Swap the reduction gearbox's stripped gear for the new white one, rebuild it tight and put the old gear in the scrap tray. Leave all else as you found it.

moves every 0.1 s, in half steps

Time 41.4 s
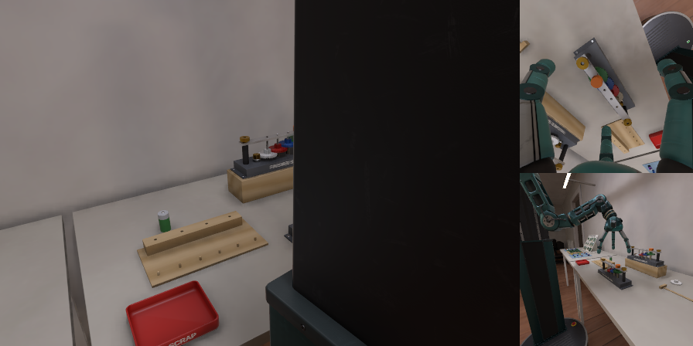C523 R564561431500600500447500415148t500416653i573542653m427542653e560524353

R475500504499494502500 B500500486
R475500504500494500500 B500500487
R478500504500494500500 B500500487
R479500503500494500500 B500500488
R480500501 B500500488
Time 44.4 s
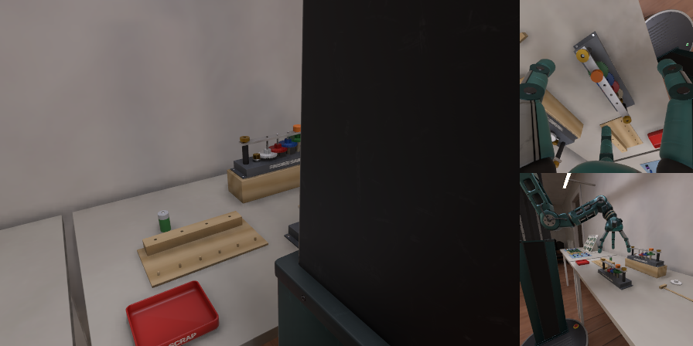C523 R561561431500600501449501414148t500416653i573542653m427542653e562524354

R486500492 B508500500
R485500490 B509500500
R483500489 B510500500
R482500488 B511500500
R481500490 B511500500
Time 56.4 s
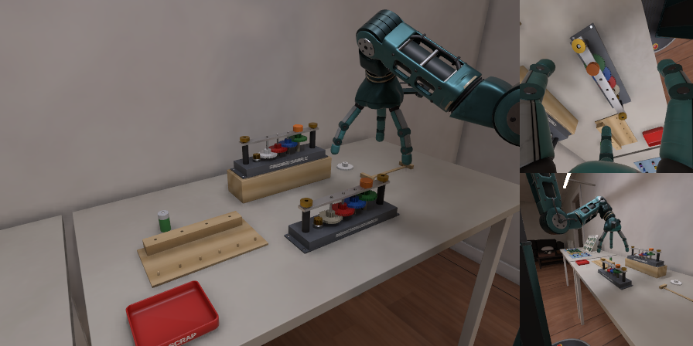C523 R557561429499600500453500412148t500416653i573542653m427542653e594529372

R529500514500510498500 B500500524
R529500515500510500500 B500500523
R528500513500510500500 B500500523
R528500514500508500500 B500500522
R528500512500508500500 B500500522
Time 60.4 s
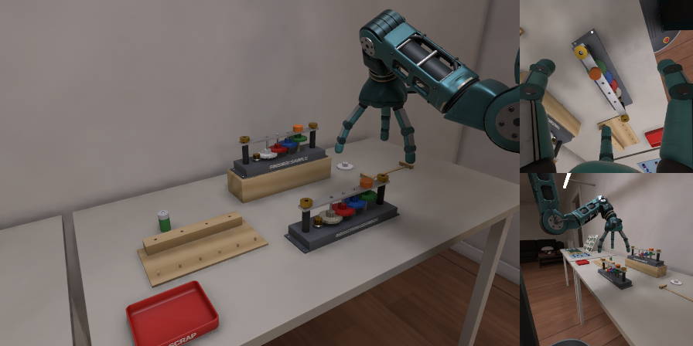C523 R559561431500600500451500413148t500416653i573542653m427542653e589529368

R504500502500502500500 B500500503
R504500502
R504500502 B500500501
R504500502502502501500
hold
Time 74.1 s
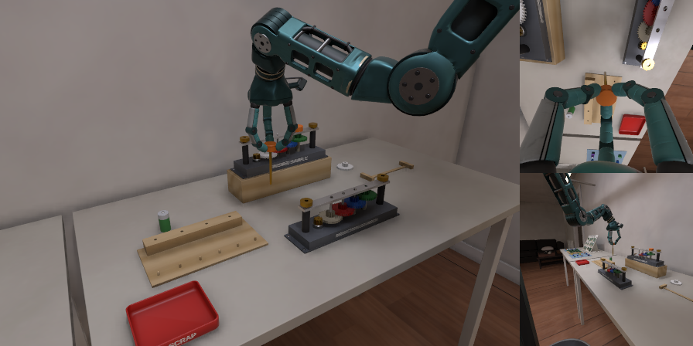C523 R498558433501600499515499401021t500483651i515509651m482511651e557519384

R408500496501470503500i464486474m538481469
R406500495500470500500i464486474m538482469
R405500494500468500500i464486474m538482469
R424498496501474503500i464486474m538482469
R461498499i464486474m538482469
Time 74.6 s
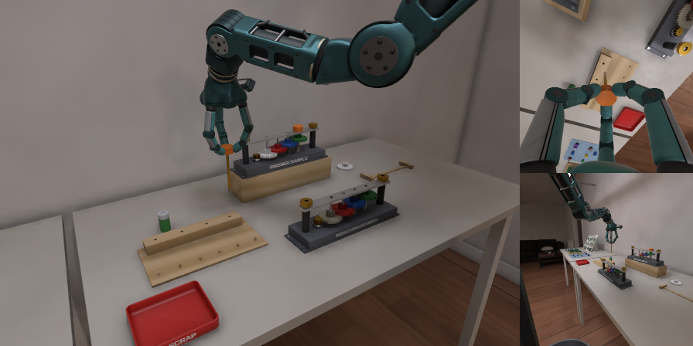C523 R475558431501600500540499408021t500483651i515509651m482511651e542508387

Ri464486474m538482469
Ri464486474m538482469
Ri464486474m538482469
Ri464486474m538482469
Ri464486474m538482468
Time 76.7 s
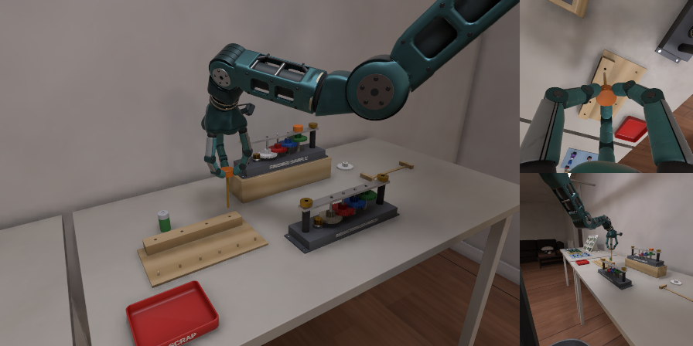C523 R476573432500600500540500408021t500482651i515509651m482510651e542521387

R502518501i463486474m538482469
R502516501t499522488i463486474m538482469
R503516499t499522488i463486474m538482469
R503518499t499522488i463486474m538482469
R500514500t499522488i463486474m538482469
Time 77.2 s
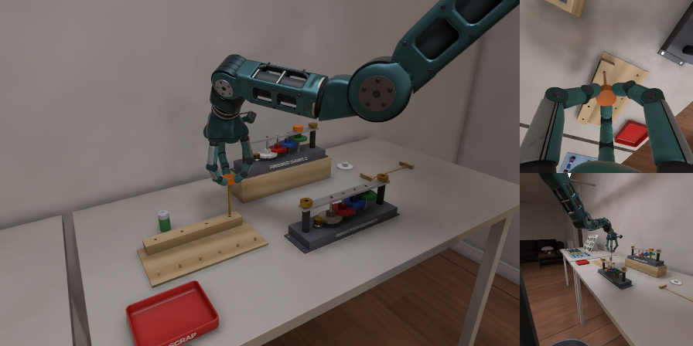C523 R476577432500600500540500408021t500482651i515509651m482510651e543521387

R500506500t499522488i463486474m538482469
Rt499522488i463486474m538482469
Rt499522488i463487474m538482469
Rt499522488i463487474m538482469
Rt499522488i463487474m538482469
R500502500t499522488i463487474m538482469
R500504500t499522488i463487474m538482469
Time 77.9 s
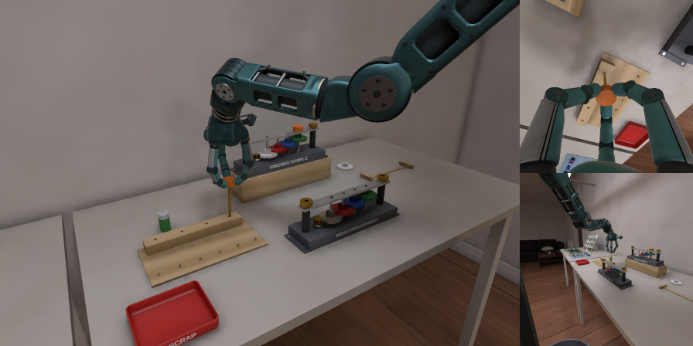C523 R476579432500600500540500408021t500482651i515509651m482510651e543521387

Rt499522488i463487473m538482469
R500502500t499522488i463487473m538482469
R500504500t499522488i463487473m538482469
R500504500t499522488i463487473m538482468
R498504499t499522488i463487473m538482468
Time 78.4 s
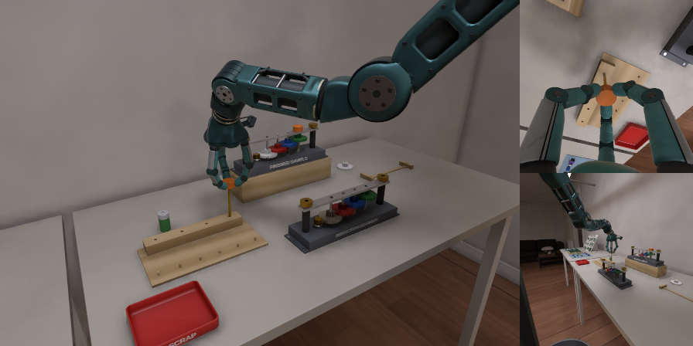C523 R476580432500600500540500408021t500482651i515509651m482510651e542521387

R498504499t499522488i463487473m538482468
R500504500t499522488i463487473m538482469
R499504502t499522488i463487473m538482469
R499506502t499522488i463487473m538482468
R497506501t499522488i463487473m538482468
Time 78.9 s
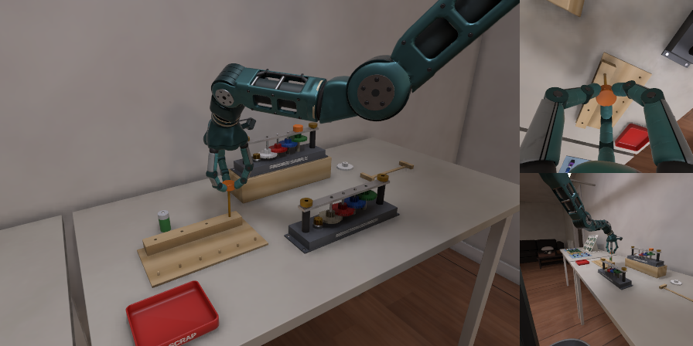C523 R476581432500600500540500408021t500482651i515509651m482510651e542521387

Rt499522488i463487473m538482468
R500504500t499522488i463487473m538482468
R500504500t499522488i463487473m539482468
R498504499t499522488i463487473m539482468
R497502501t499522488i463487473m539482468
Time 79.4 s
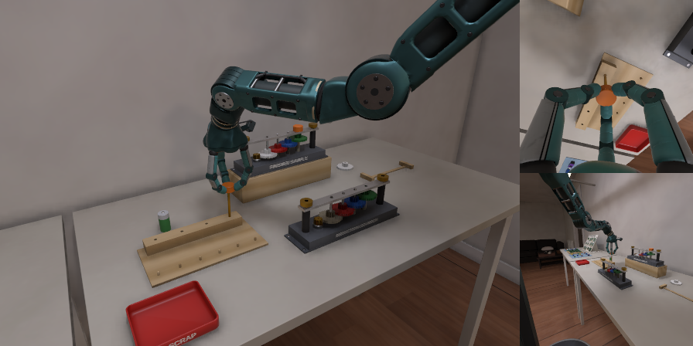C523 R475582432500600500540500408021t500482651i515509651m482510651e542521387

Rt499521488i463487473m539482468
Ri463487474m539482469
Ri463487474m539482469
Ri463487474m539482469
R500502500i463487474m539482469
R500506500i463487474m539482469
R500506500t499521489i463487474m539482469
R500506500t499521489i463487474m539482469
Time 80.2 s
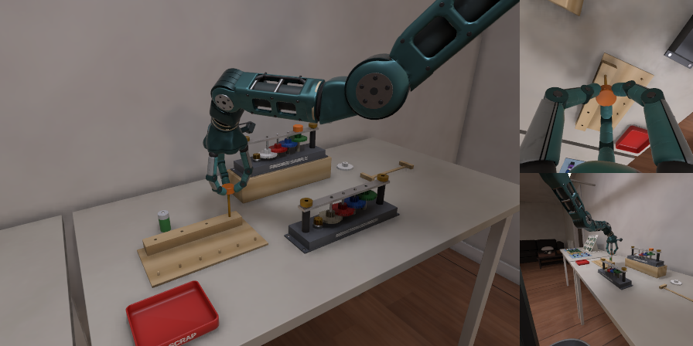C523 R475583432500600500540500408021t500482651i515509651m482510651e541520388

R500506500t499521489i463487474m539482469
Rt499521488i463487473m539482468
Rt499521488i463487473m539482468
Ri463487474m539482469
Ri463488474m539482469
Ri463488474m539482469
Rt500512494i478491488m524489485
Rt500501499i497499499m503499499
Rt500499500i501500500m499500500
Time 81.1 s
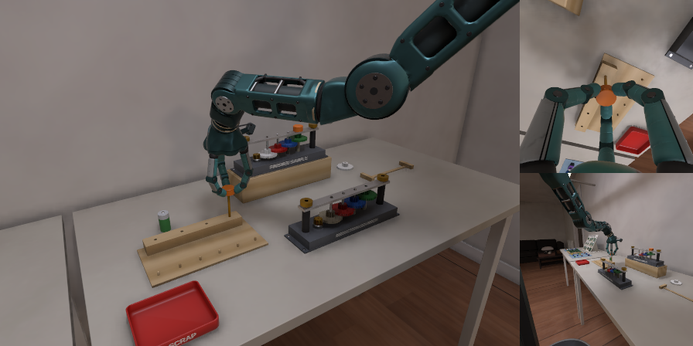C523 R475584432500600500540500408022t500482651i516509652m481511651e541520388

Rt500499500
Rt500498500i501500500m500500499
Rt500498500i501501500m499500500
Rt500493500i507504500m495503500
Rt500493501i509505500m493504501
Rt500494501i507504500m495503501
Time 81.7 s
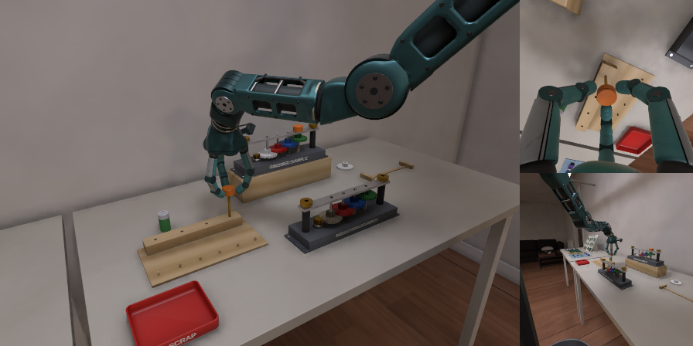C523 R475584432500600500540500408037t500474651i523513652m476514652e541520388

Ri503502501m499501501
hold
hold
R500496500i499500500
R500484500e500482500
R501468498e500464500
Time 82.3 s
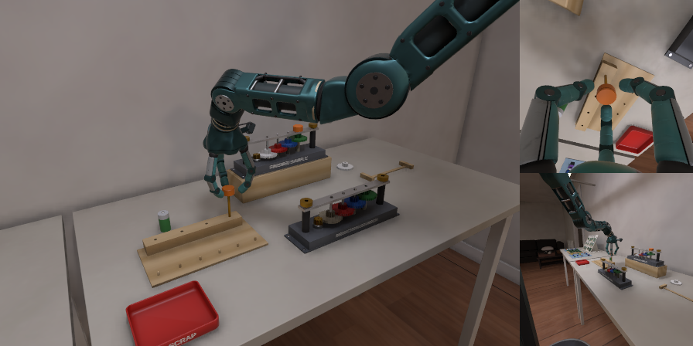C523 R475583432500600500540500408042t500471652i526515653m474515653e542519388

R500454500e500454500
R501452498e500456500
R500454500e500456500
R500466500e499460502
R500482500e499476502
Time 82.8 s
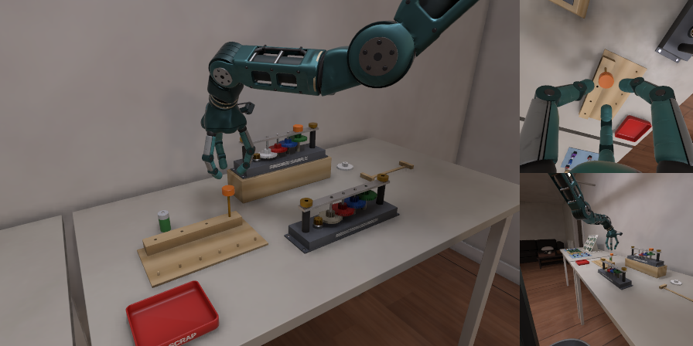C523 R475571432500600500540500408042t500471652i526515653m474515653e541507387

hold
hold
hold
hold
R520502493500512500500
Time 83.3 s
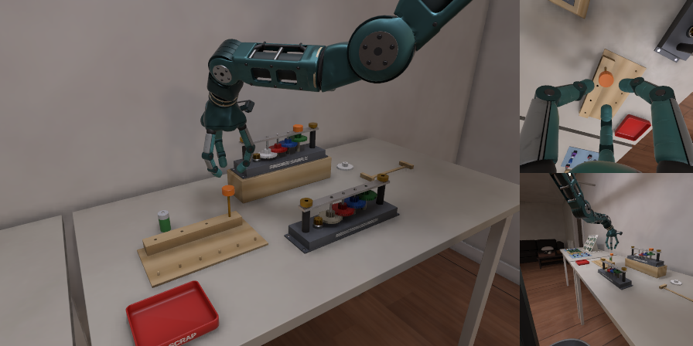C523 R475570432500600500540500408042t500471652i526515653m474515653e541507387

R539502486500526500500
R545504482500532500500
R543504481500532500500
R543504481500532500500
R542504483501532498500
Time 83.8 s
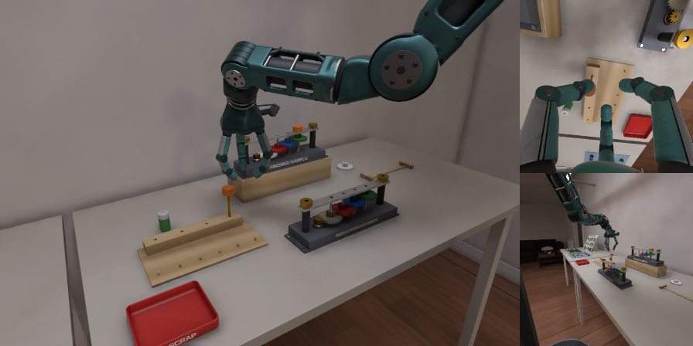C523 R486571428499600500513500401042t500471652i525515653m474515653e549513383

R545504482499532497500
R545504482498532499500
R545504482500532500500
R546504485501532498500
R546504483499532497500
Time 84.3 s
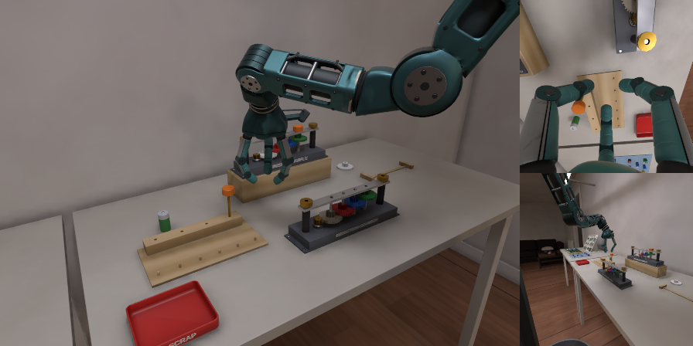C523 R499572423500600500483500402042t500471652i525515653m474515653e556518379

R545504482498532499500
R544506484500532500500
R543506486501530498500
R539508486501530498500
R534512486498530499500
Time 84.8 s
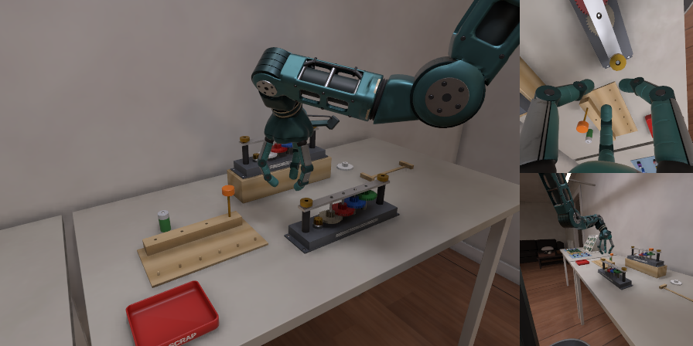C523 R510574419500600501455501411042t500471652i525515653m474515653e562521376

R531514487498528499500
R531516489500528500500
R531516489500530500500
R529514488498528499500
R517508492499516497500
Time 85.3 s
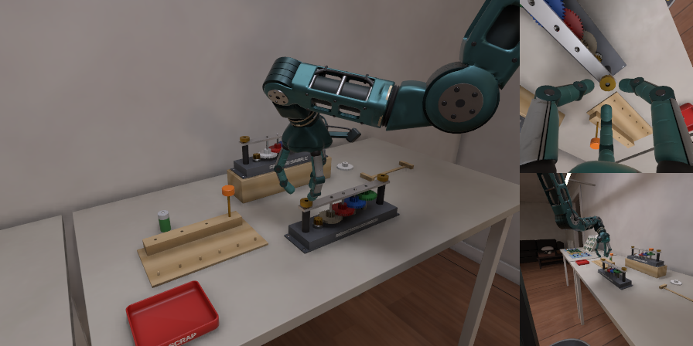C523 R519578415500600500432500426042t500471652i525515653m474515653e567523375

hold
R500500500500500500500
R500500500
hold
hold
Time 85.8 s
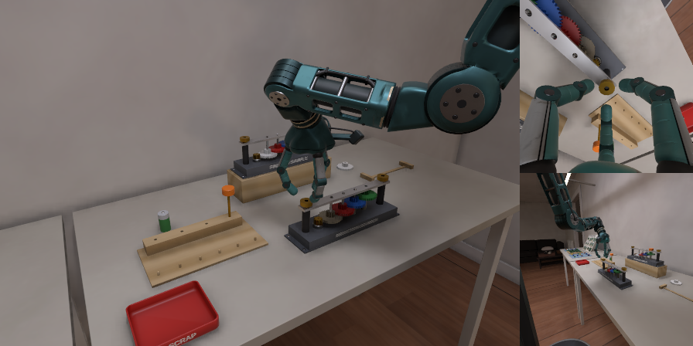C523 R519578415500600500431500428042t500471652i525515653m474515653e567523375

R498508499500504500500
R498516499500506500500
R498518499500508500500
R496518500500508500500
R498514499
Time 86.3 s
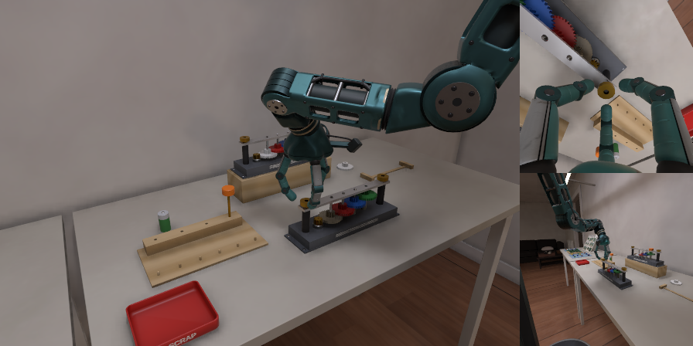C523 R518582415500600500427500432042t500471652i525515653m474515653e566523375

R500510500500502500500
R500510500
R500508500
hold
R500502500
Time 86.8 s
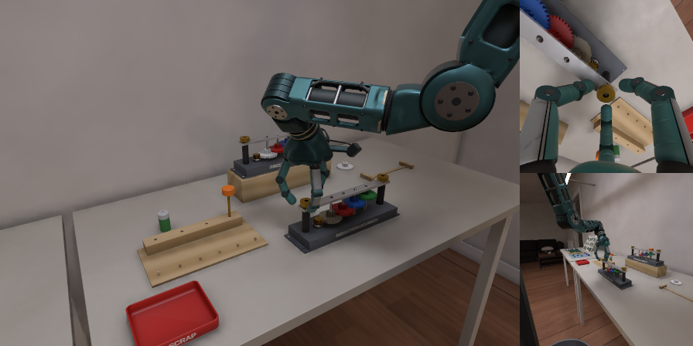C523 R518584415500600500426500433042t500471652i525515653m474515653e565522376

hold
hold
Rt500502501i497498500m503498500
Rt500504501i495497500m505497500
Rt500505500i495497500
Rt500506500i495497500m505497500
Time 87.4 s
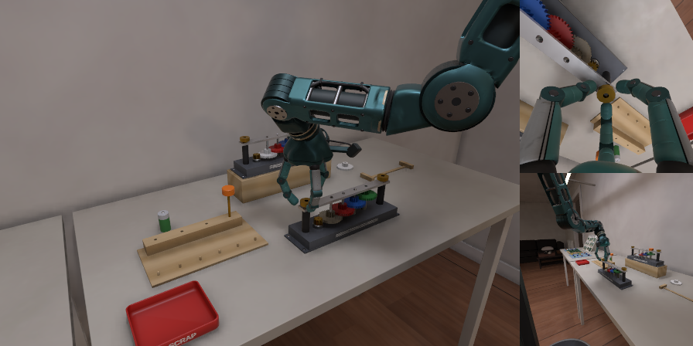C523 R518584415500600500426500432032t500476653i521512653m479512653e565522376

Rt500506500i495497500m505497500
Rt500506500i495497500m505497500
Ri495497500m505497500
Rt500502499i498499499m502499499
Rt500513494i484491491m516491491
Rt500525486i471483479m529483479
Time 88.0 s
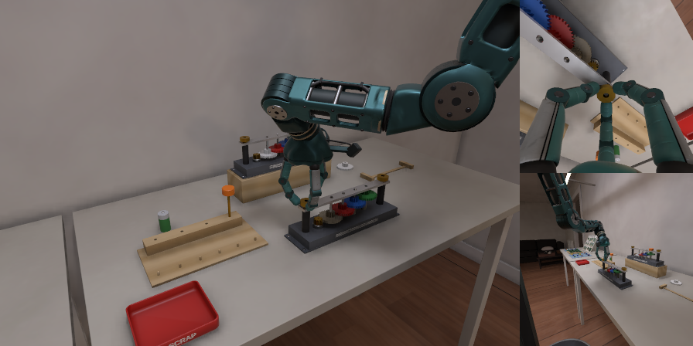C523 R518584415500600500426500432023t500480653i516509653m483510653e565522376

Rt500532480i463479469m537478469
hold
R501498498m536479471
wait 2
R501498498500480500500
R501498498500458500500
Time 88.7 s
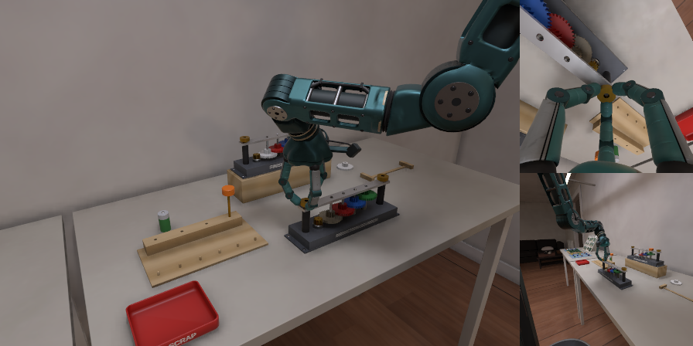C523 R518585415500600500427500431020t500482652i516509652m484509652e566523375

R501498498500448500500
R501498498500446500500
R501498498500446500500
R501498498500446500500
R501498498499448502500
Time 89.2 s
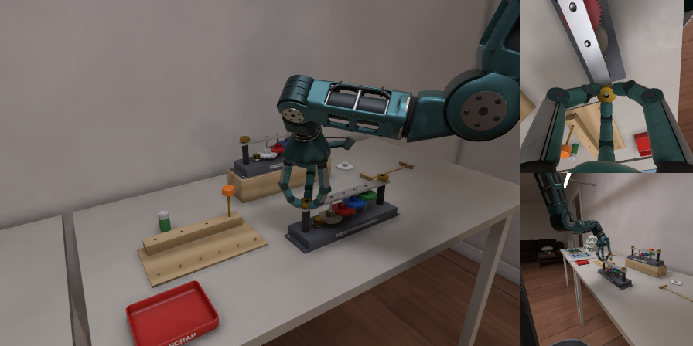C523 R518585415501600500472500404020t500482652i516509652m484509652e573525372

R501498498501448503500
R503498499502446501500
R501498498500446500500
R501498498500448500500
R503498499499448502500
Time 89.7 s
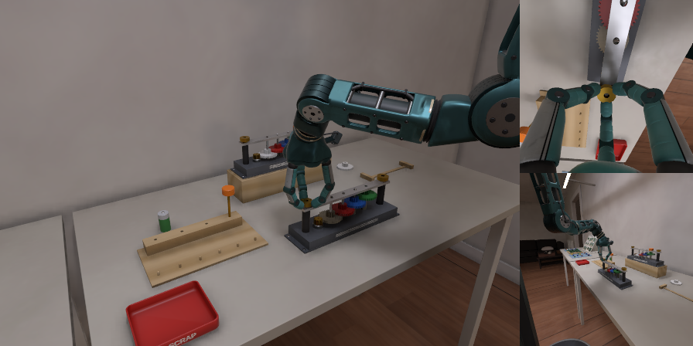C523 R518585415501600500520500402020t500482652i516509652m484509652e581527369

R502498501499446502500
R502498501500446500500
R503498499500448500500
R502498501499450502500
R502498501501468503500
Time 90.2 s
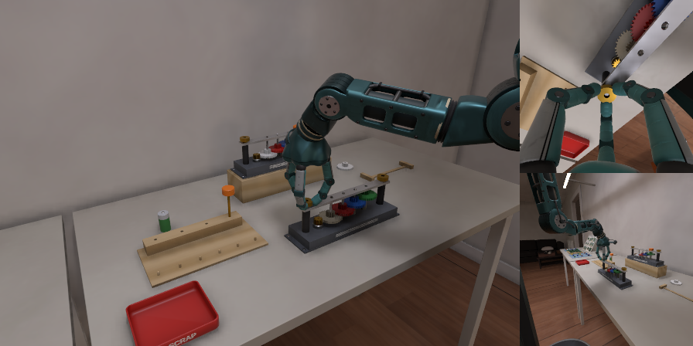C523 R518585415501600500563499423020t500482652i516509652m484509652e586528367

hold
hold
Rt500523487i471483479m528484480
Rt500508497i489493495m511494495
Rt500499500i500500501m500500501
Rt500499500i501500500m499500500
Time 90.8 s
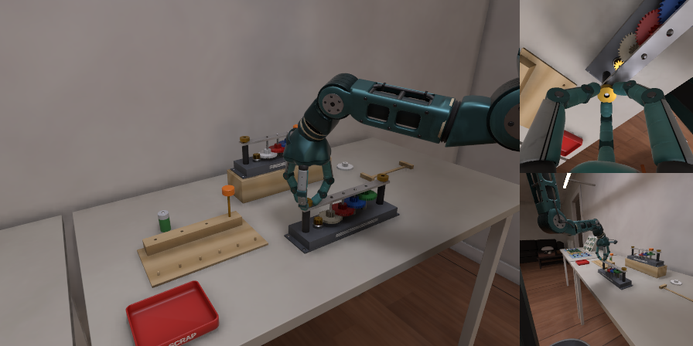C523 R518584415500600501567500426022t500481652i517510653m483510653e586528367

Rt500499499i501501499m499500499
Rt500499499i501501499m499501499
R500500500t500495499i505503499m496502499
Rt500493500i505503500m495503500
Rt500495500
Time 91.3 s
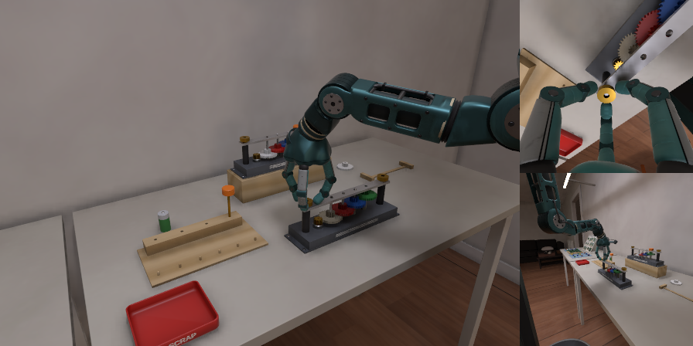C523 R519584415500600501567500426033t500475652i521512652m479512652e587528367

hold
hold
Rt500500501
hold
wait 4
R500500500498536499500
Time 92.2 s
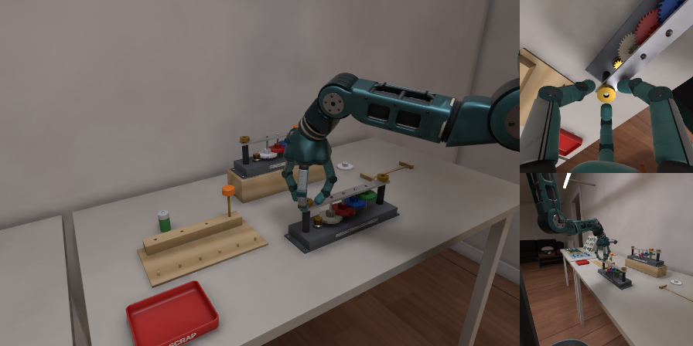C523 R519584415500600501567501426037t500473653i523513652m476514652e587528367

R501500498498574499500
R500500500500588500500
R500502500501588498500
R497500501501588498500
R497498501500588500500
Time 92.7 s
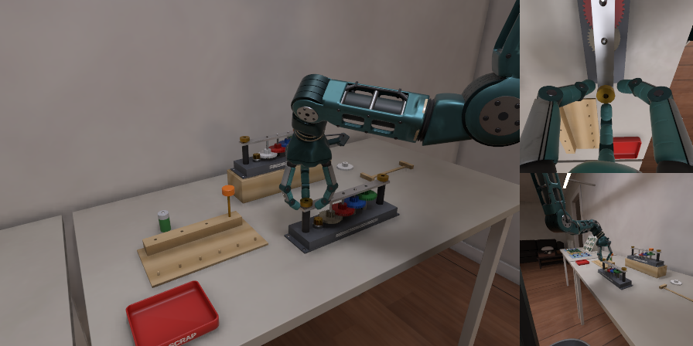C523 R519584415500600500489500401037t500473653i523513652m476514652e578526370

R498500499500588500500
R500500500500590500500
R500500500500590500500
R500500500499582497500
R499500502499550497500
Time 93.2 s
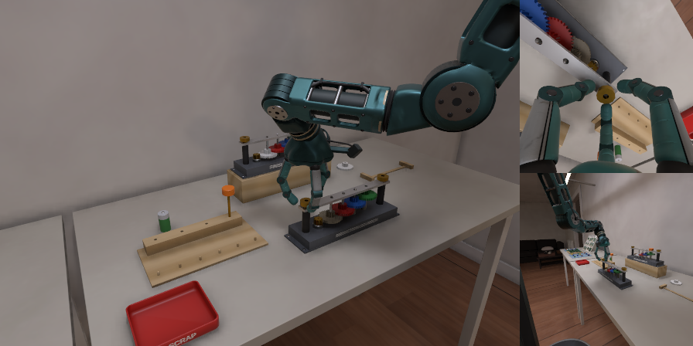C523 R519584415500600500425500434037t500473653i523513652m476514652e565523376

R499500502
R500500500500502500500
hold
hold
Rt500503500i498499500m502499500
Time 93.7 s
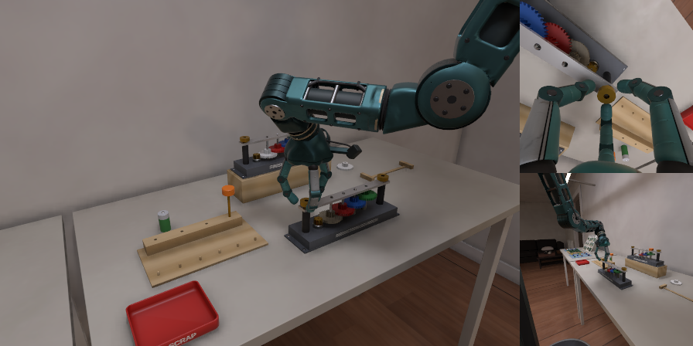C523 R519584415500600500420501440037t500473653i523513652m476514652e564522376

Rt500506500i496498500m504498500
hold
Rt500506500i496498500m504498500
Rt500506500i496498500m504498500
Rt500503500i496498500m504498500
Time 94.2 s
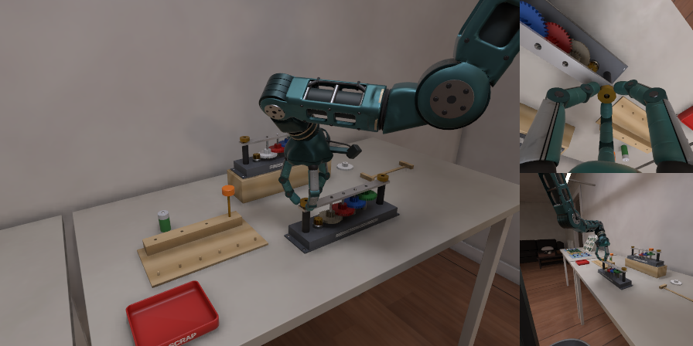C523 R519584415501600500420501440025t500480653i518511652m481511653e564522376

Rt500500499i496497500m502499500
Rt500508496i492496496m508495496
Rt500521490i479488487m522487487
Rt500530483i468482476m532481476
R498498499500496500500t500529483i468481475m533481475
R499498497500478500500t500531481i465479471m535480472
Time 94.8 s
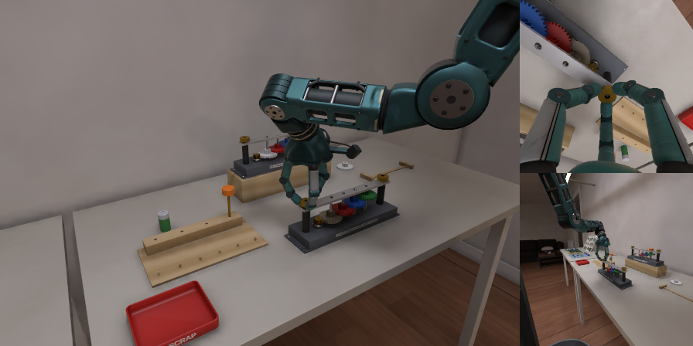C523 R519585415501600500421501439020t500483652i516509652m484509652e564522376

R499498497499456502500
R499498497499444502500i465479470
R500498496500442500500
R500498496500442500500
R500498496500444500500
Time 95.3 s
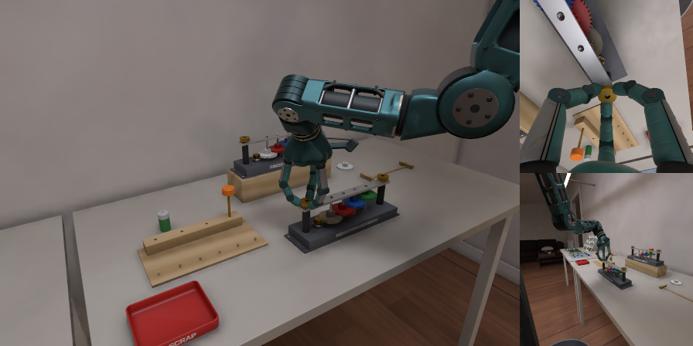C523 R519585415501600500457500410019t500483652i516509652m484509652e571525373

R500498496500444500500
R500498496500442500500
R500498496499442502500
R502498496499442502500
R502498496499442502500
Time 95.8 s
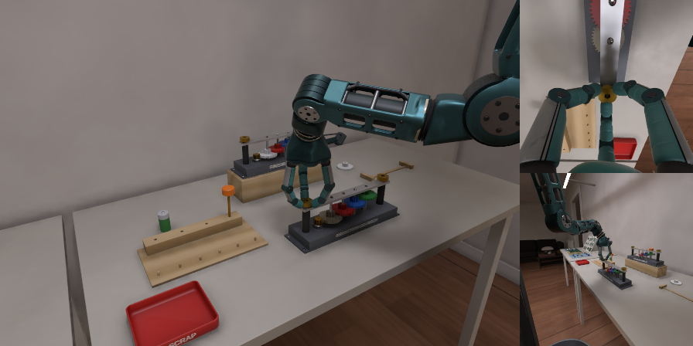C523 R518585415500600500509500400019t500483652i516509652m484509652e579527369

R502498496500444500500
R502498496500444500500
R502498496500442500500
R502498496499442502500
R502498496499448502500
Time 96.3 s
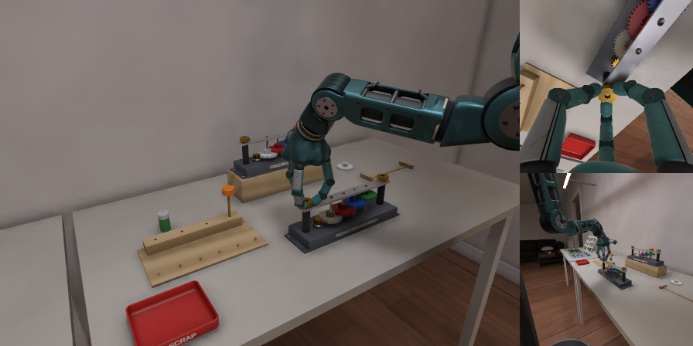C523 R518585415501600500558500418019t500483652i516509652m484509651e585527367

R503498497499466502500
hold
R503498497500498500500
hold
Rt500523487i471483479m527485481
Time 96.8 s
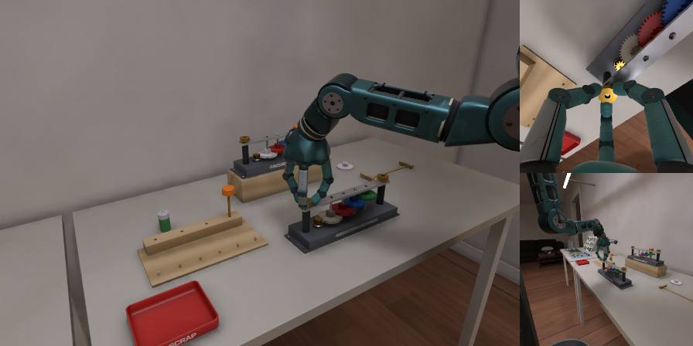C523 R518585415500600500569500428020t500483652i516509652m484509652e586528367

Rt500508496i489494495m510494495
Rt500499500i500500501m499500500
Rt500499500i501500500
Rt500499500i501501500m499501500
R501500498t500499499i502501499m499501499
Rt500495499i505503499m495503500
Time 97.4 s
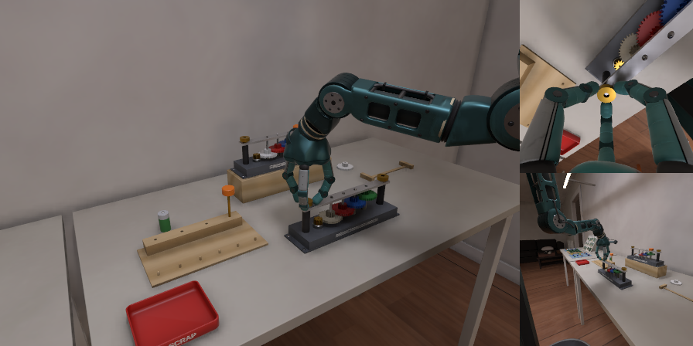C523 R518584415500600500569500428027t500479653i519511652m482511652e586528367

Rt500493499m494503500
Ri503502500m496502501
Rt500498500
hold
hold
R500500500500538500500
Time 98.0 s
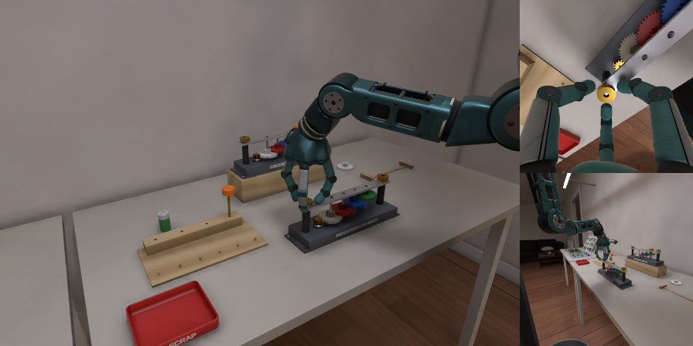C523 R519584415500600500567500425037t500473652i523513652m477513653e586528367

R500500500500574500500
R500500500500588500500
R500500500501592498500
R497498501501592498500
R497500501500590500500
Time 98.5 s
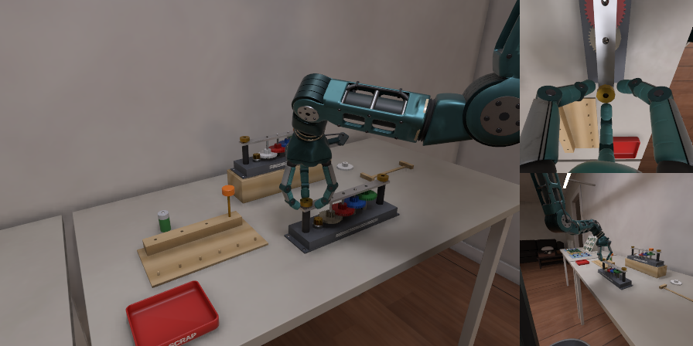C523 R519584415500600500490500400037t500473652i523513652m477513653e578526370

R498500499500590500500
R500500500500590500500
R499500502500590500500
R499500502499584497500
R500498500499552497500
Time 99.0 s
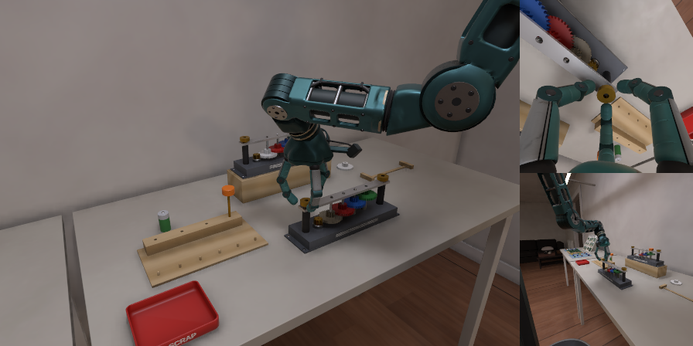C523 R519584415500600500425500434037t500473652i523513652m477513653e565523376

hold
R500500500500502500500
Rt500502501i498499501m503498500
Rt500504501i497498501m505497500
Rt500504500i496498500
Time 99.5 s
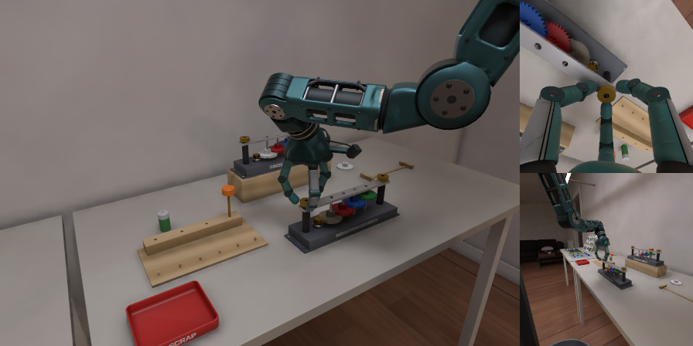C523 R519584415500600500420501440031t500476653i521512653m480512653e564522376

Rt500506500i495497500m505497500
Rt500506500i495497500m505497500
Rt500505500i495497500m505497500
R501500498500496500500t500506497i493496496m507496496
R501500498500476500500t500518491i478487486m522487486
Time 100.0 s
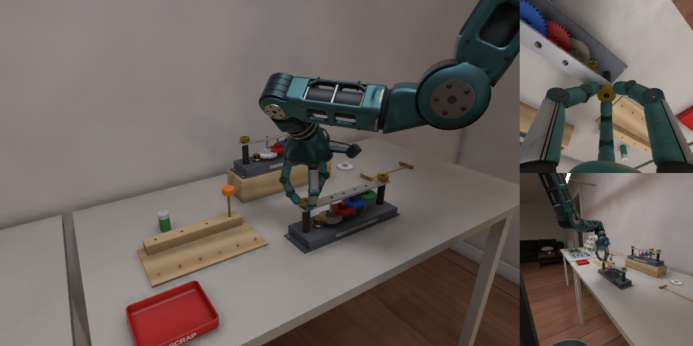C523 R519584415500600500421501439023t500480653i517510653m483510653e564522376

R500502500498456499500t500528483i467481474m534481473
R500500500500446500500t500531480i464479470m537479469
R501498498499444502500t500530481m536479470
R502498496500444500500t500529482m535480471
R502498496500444500500
